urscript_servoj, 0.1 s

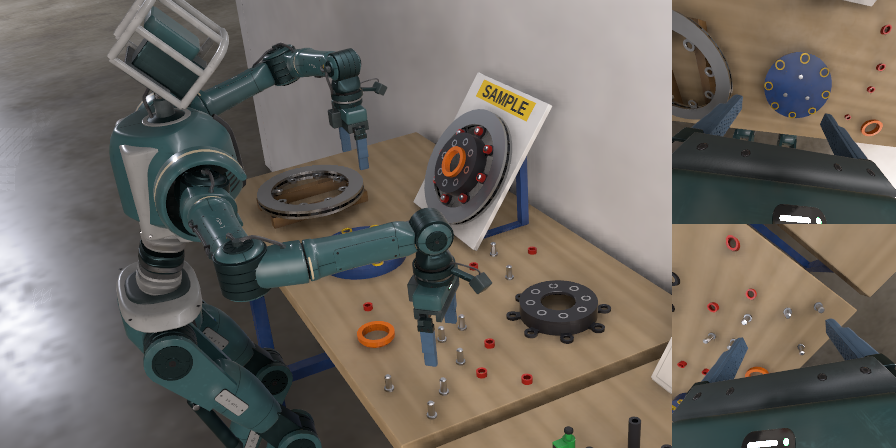R joints 76 92 -74 84 -88 91 -147, 359 -592 117, 2 2 -100, -65 -76 -3, 110. L joints 103 12 -82 91 -77 100 -99, 416 -14 232, 0 0 -100, 0 -100 0, 110. Torso joints 377. Base. Camera -75 -1711 968, 22 86 -45, 94 -30 -13
servoj([1.3234, 1.6033, -1.2904, 1.4746, -1.5387, 1.5881, -2.5653]) # right
rq_move(0) # right
servoj([1.7940, 0.2075, -1.4335, 1.5803, -1.3471, 1.7486, -1.7339]) # left
rq_move(0) # left
set_torso([0.377])
set_base([0.000, 0.000, 0.0000])

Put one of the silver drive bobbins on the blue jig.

servoj([1.3184, 1.5957, -1.2899, 1.4626, -1.5554, 1.5918, -2.5631]) # right
servoj([1.7951, 0.2075, -1.4326, 1.5797, -1.3462, 1.7494, -1.7342]) # left
set_base([0.000, 0.000, 0.0001])
